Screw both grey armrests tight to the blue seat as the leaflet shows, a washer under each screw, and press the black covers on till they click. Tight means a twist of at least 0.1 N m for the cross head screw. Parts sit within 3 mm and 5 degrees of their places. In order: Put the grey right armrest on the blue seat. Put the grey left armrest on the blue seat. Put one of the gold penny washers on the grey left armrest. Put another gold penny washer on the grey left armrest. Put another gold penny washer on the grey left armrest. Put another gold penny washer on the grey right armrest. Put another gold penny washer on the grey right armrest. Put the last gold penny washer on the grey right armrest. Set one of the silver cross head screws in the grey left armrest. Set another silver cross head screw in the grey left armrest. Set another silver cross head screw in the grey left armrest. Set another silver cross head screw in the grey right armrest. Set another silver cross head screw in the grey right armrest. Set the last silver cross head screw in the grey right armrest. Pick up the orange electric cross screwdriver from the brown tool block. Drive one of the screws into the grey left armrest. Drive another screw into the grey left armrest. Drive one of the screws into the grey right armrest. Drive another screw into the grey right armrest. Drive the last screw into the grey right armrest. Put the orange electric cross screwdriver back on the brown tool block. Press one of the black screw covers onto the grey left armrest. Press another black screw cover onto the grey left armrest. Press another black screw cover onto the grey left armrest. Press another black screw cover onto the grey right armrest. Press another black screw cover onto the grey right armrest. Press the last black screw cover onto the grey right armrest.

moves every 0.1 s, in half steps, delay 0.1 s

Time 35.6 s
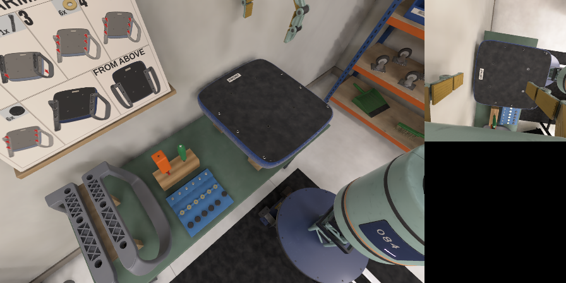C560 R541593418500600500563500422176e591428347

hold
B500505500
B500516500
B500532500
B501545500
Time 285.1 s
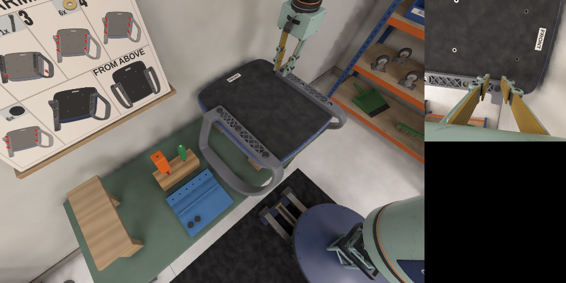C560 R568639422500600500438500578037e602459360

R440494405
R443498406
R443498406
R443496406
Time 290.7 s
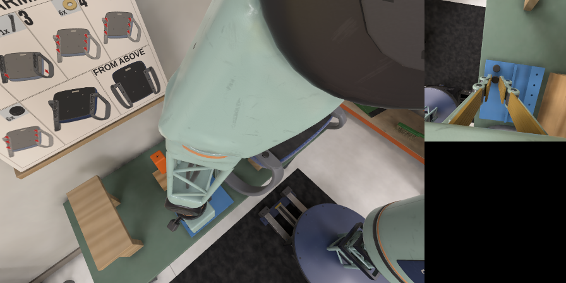C560 R480693282500600500438500578022e515496276

R538430543
R549424556
R553422561
R554424563
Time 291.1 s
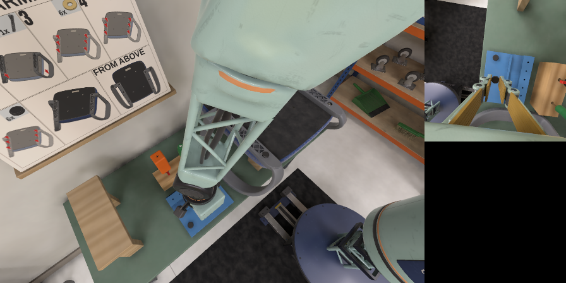C560 R487678290498600500437499578022e524482282

R556426562
R556424562
R554422563
R554422563
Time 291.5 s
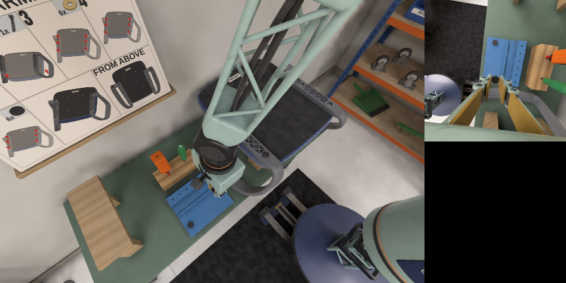C560 R499662303498600499437499578022e538466292

R555424565
R555428567
R556432569
R562444573
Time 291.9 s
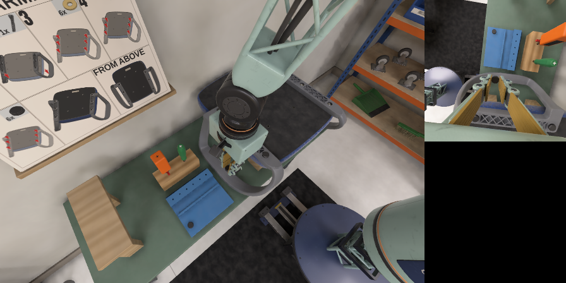C560 R510646317498600499437499578022e554452299

R566456578
R570474582
R573486584
R574496587
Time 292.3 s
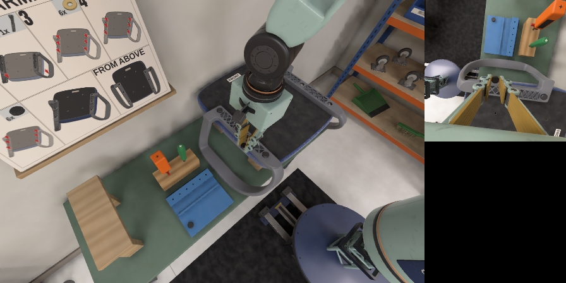C560 R524636333498600499437500578022e568444308

R574500587
R576502587
R576502587
R576502587
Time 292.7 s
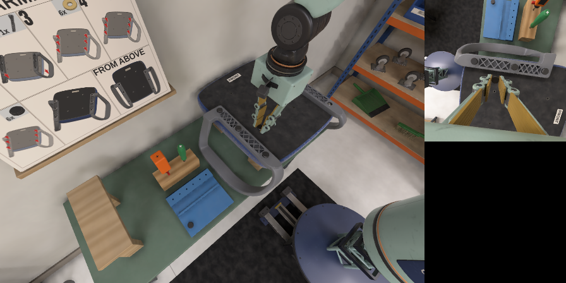C560 R540635351498600498437500578022e578443321

R576504587
R576504587
R577504589
R577502589
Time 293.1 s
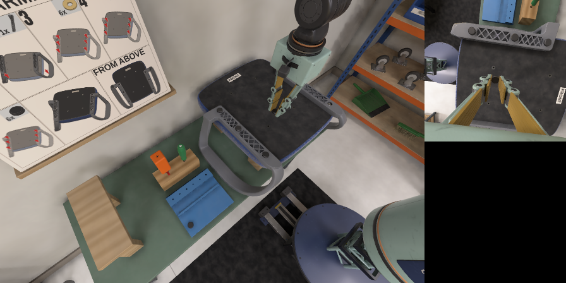C560 R556636369498600498437500578022e589444333

R577502589
R575502589
R574504587
R575504585
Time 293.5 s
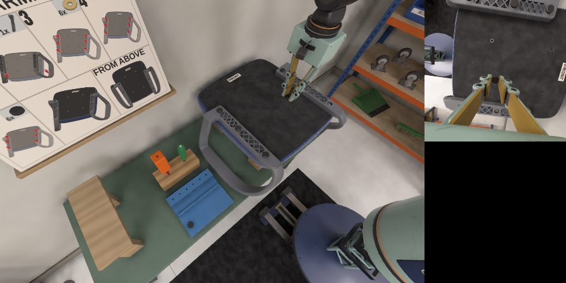C560 R572636388498600498437500578022e601446344

R575506585
R567508575
R554512563
R535524542
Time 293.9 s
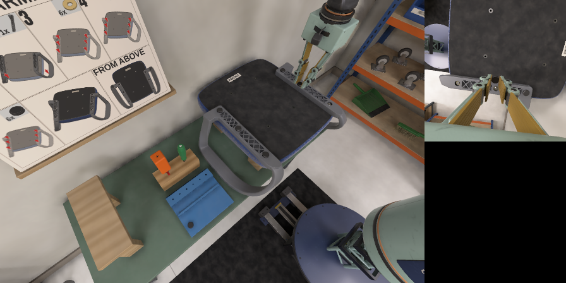C560 R587637404498600498437501578022e612449354

R517534523
R505526509
hold
hold
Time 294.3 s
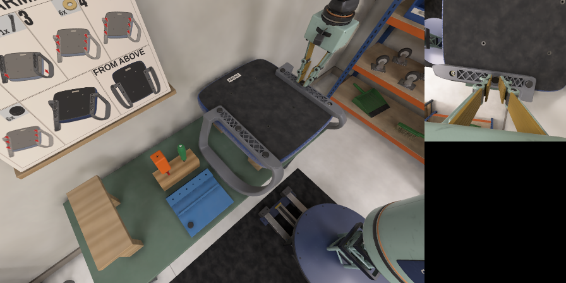C560 R592642410500600499438500578022e614453360

hold
R503504501
R503508503
R501510502
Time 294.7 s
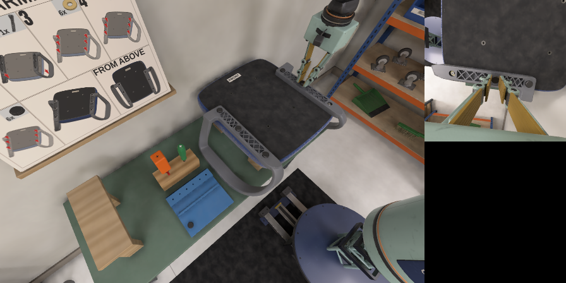C560 R592642410500600500437500578022e614453360

R500510500
R500508500
R500508500
R500512500
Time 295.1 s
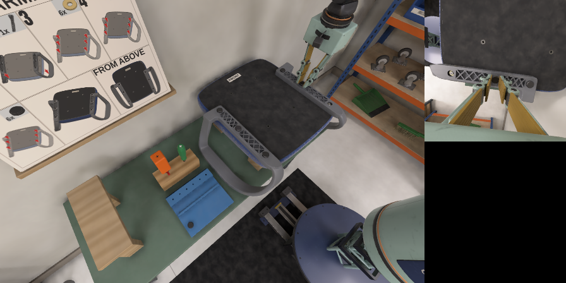C560 R592643411500600500437500578022e613454361

R500512500
R499514498
hold
hold
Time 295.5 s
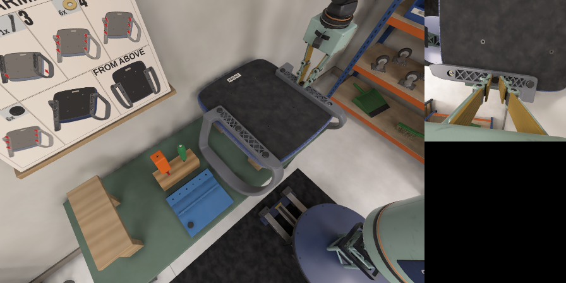C560 R592644411500600500438500578022e613455361

R499510498
R499504498500500500514
hold
hold
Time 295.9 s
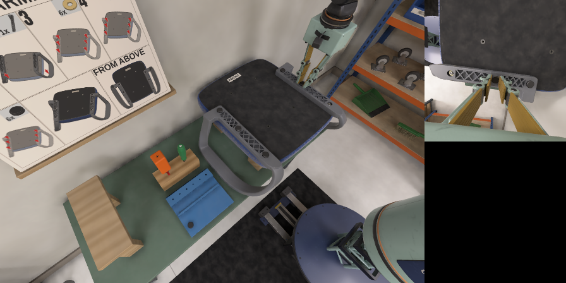C560 R592644411500600500438500578022e613454361

hold
hold
hold
R499500498
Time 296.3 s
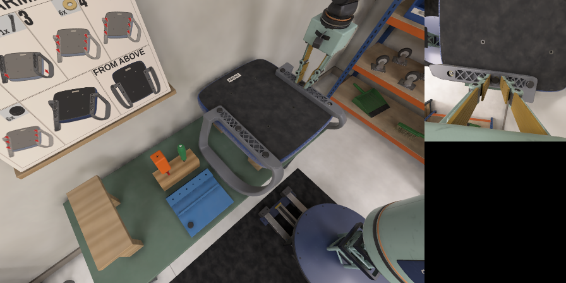C560 R592644411500600500438500578036e613454361

R496486495
R491472488
R477472473
R459484454
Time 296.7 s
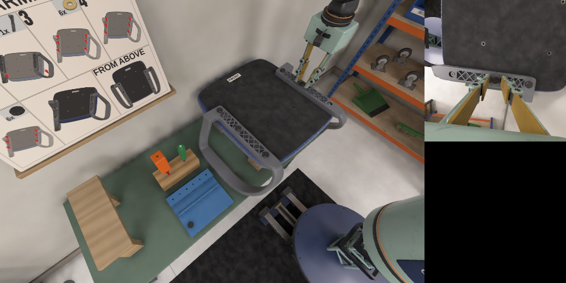C560 R591641409499600500438500578037e614452358

R442494437
R435496424
R431496419
R428496418
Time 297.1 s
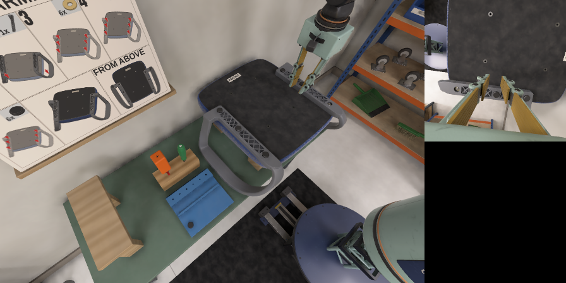C560 R580639397500600501438500578037e606448350

R426496419
R426496417
R427496416
R427498416
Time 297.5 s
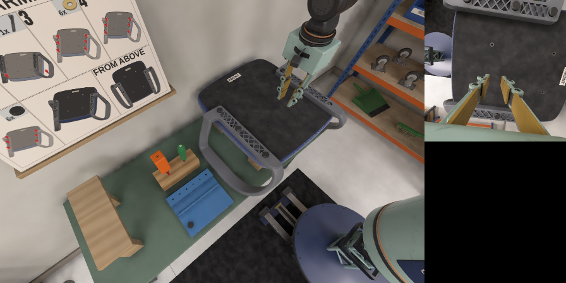C560 R565638380500600501438499578037e594446339

R426498417
R424498418
R424496420
R426496419
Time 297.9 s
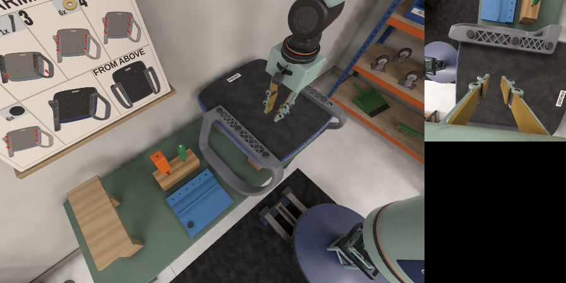C560 R549637362501600501438499578037e583445327

R426498419
R426500417
R426500419
R428500418
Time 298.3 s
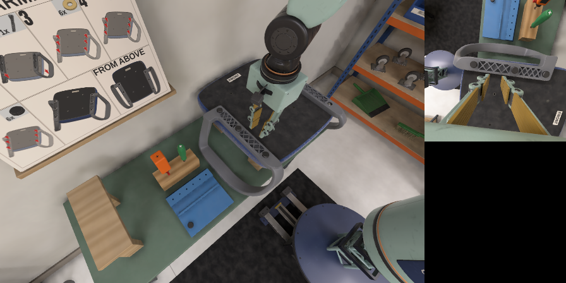C560 R534637344501600501438500578037e572445315

R428510418
R428522418
R430536422
R431544426
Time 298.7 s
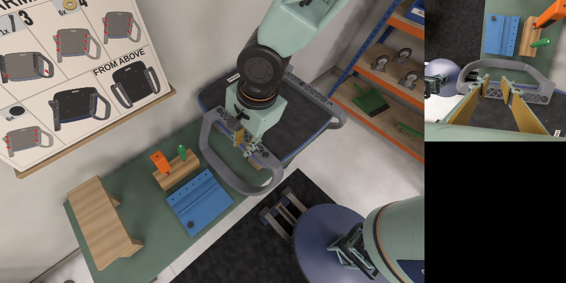C560 R519639327501600501438500578037e562447303

R434556429
R437562430
R440566433
R440564433
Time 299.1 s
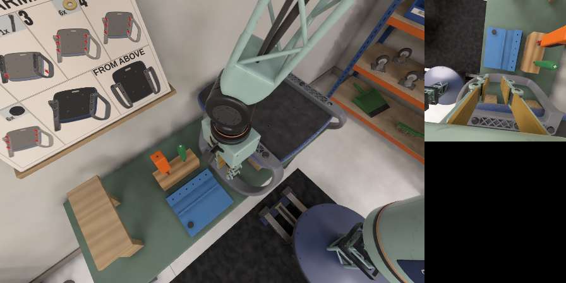C560 R505650311501600501438500578037e547457294

R441566435
R442566437
R441568435
R440568433
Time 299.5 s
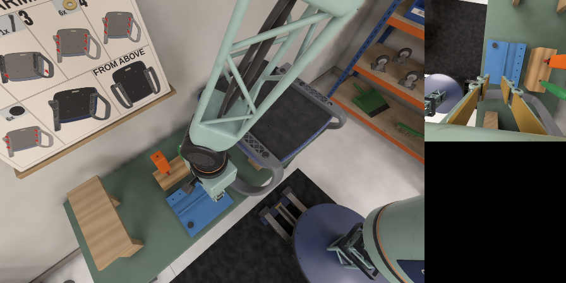C560 R493664298501600501438500578037e534469286

R440566433
R440566437
R444570442
R454572451
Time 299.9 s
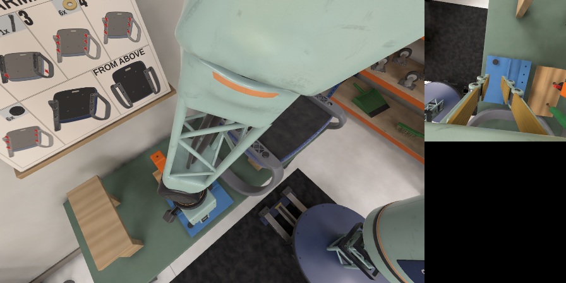C560 R480677284501600501438500578037e522483276

R472562470
R486550486
R497530497
hold
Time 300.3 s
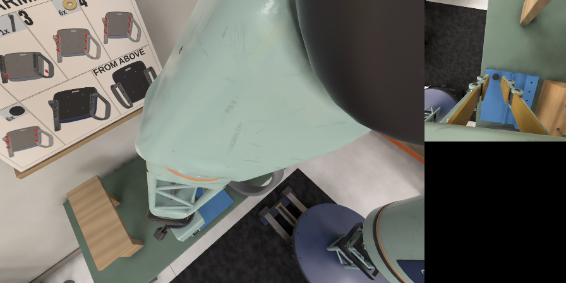C560 R474690276501600500438500578037e515496270

hold
hold
R498512501
R498522501
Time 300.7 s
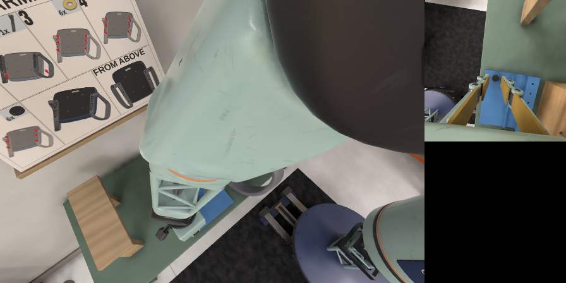C560 R474692276500600500438500578037e514497271

R498524501
R500516500
R501508502
hold
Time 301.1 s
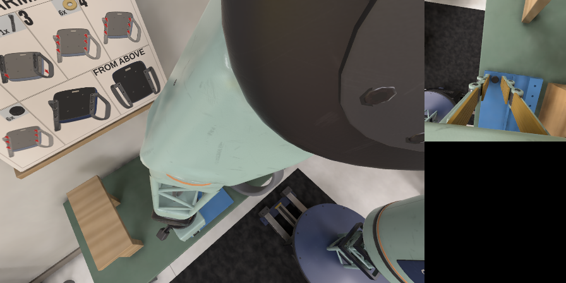C560 R474696276500600500438500578037e513500271

R500500500
hold
hold
hold
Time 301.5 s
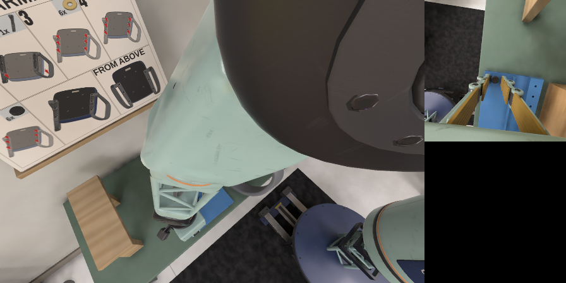C560 R474696276500600500438500578037e513501271

R500500500500500500477
hold
hold
hold
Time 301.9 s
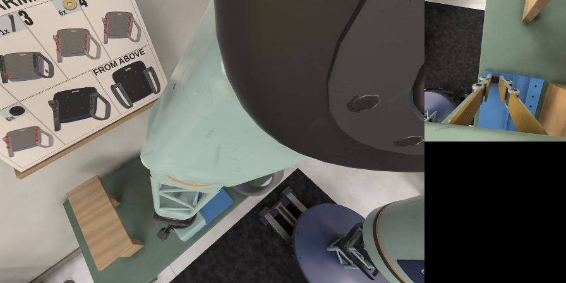C560 R474696276500600500438500578023e513501271

hold
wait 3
R500494500
R500484500
R501466504
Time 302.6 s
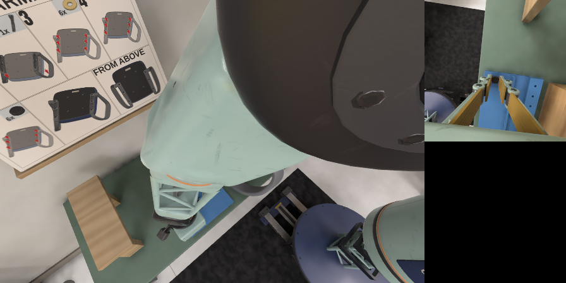C560 R474696276499600500438500578022e513500271

R507452508
R527438520
R547434533
R559432544
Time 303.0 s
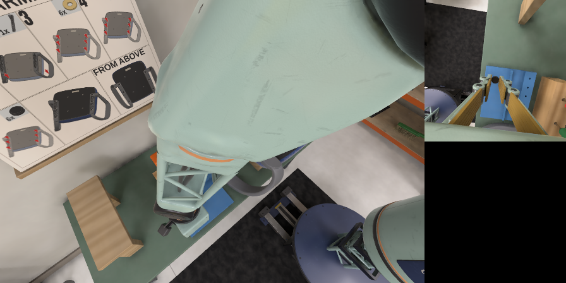C560 R477685279498600500437499578022e517491273

R563434549
R568434549
R571432550
R569430551
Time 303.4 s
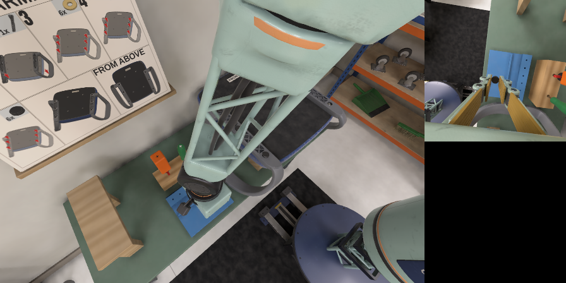C560 R491670289498600499438499578022e528476281

R569430551
R566432550
R566434550
R569432551
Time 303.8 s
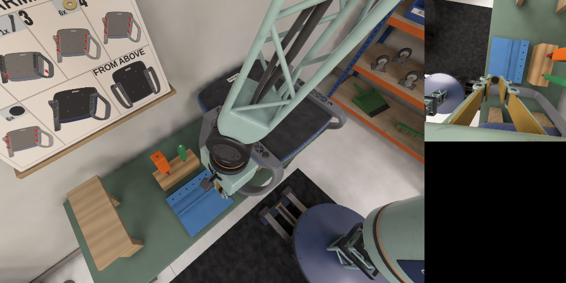C560 R505655300497600499438499578022e541461288

R569434553
R570438555
R573444558
R579456560
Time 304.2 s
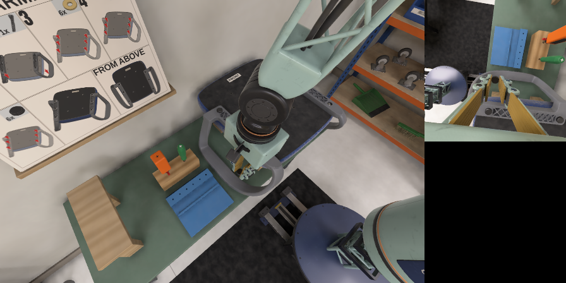C560 R520642312498600499437499578022e557448295

R582468563
R585482566
R586490568
R588498567
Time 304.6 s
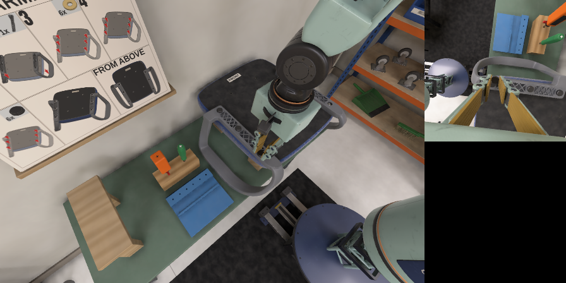C560 R538636325498600499437500578022e571440304

R587500565
R587502565
R587502565
R588504567
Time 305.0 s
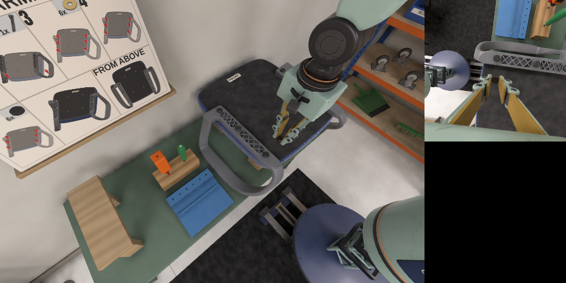C560 R556635339498600499437500578022e582438316

R588502569
R588502569
R590502566
R590502566
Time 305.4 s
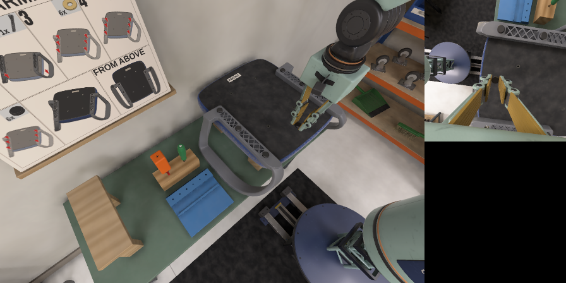C560 R574636353498600499437500578022e595438328

R590502566
R590502566
R590502568
R590502568
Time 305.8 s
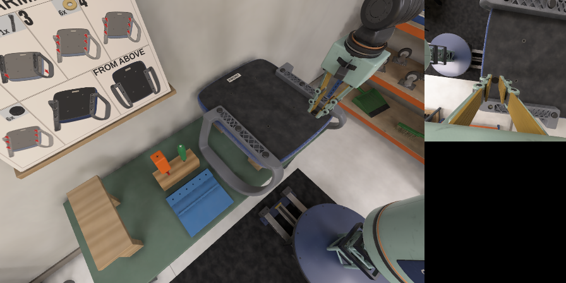C560 R593636367498600499437500578022e609438338

R587504565
R576506559
R561512547
R539524530
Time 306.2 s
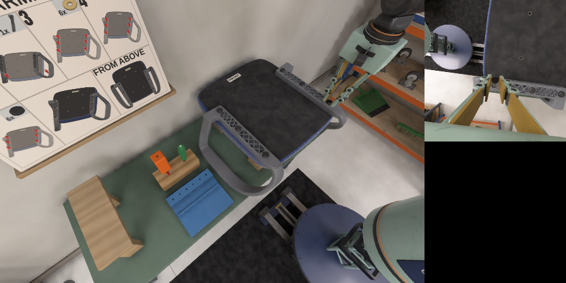C560 R610637380498600499438500578022e623439347

R521532516
R507522506
R501508504
hold
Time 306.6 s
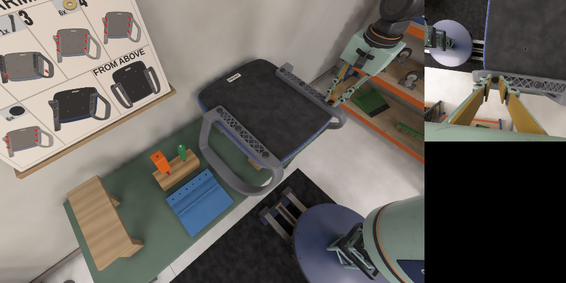C560 R614641383499600499438500578022e625443353

R500502500
hold
R501504502
R501508504
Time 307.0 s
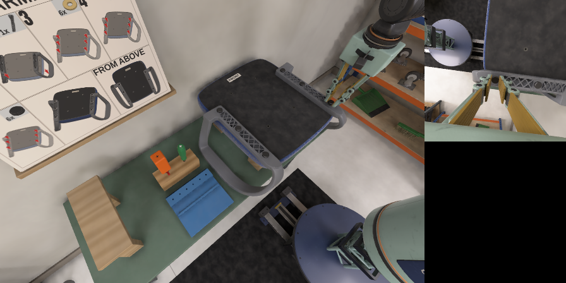C560 R614641383500600500438500578022e624443353

R501510502
R500510500
R500508500
R500510500
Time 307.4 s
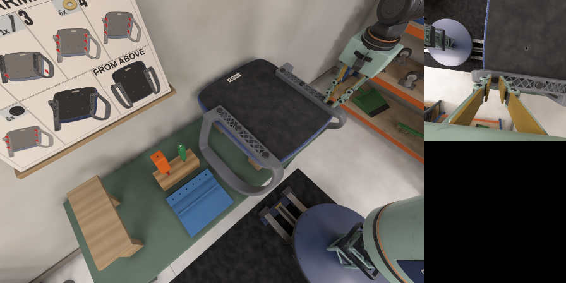C560 R614643383500600500438500578022e624445354

R500512500
R500514500
R500516500
hold
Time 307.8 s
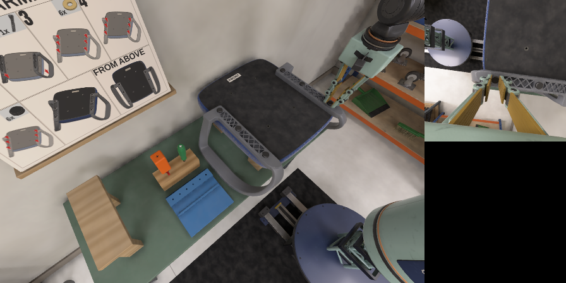C560 R614643383499600499438500578022e624445355

hold
R500510500
R500504500501502502514
R502502499503502497500
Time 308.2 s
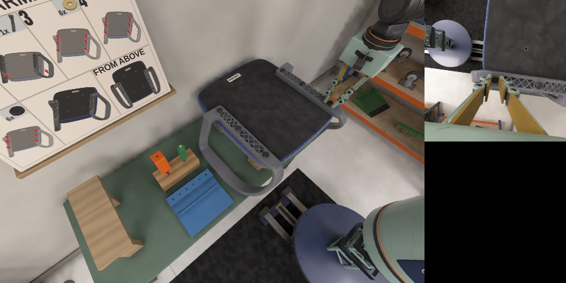C560 R614643383498600499438500578022e625445355

hold
R501502502
R498498501
R500482500
